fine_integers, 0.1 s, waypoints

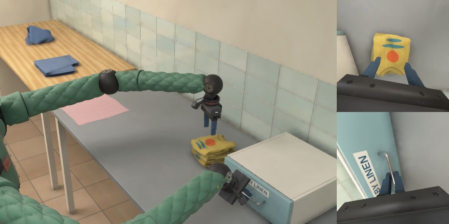R 991 -384 71, 67 21 -71, -68 -21 -71, 10. L 999 9 141, 0 0 -100, -2 100 0, 65. Base. Camera 363 -1455 1020, 26 85 -45, 96 -29 1
99075,-38362,7055,-19683,14469,-5948,982,99851,938,14119,357,-31395,14,6539,0,0,0

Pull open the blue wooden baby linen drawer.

99065,-38331,7020,-19714,14484,-5919,489,100450,2546,14033,-2574,-31273,3,6082,-1,-3,-7
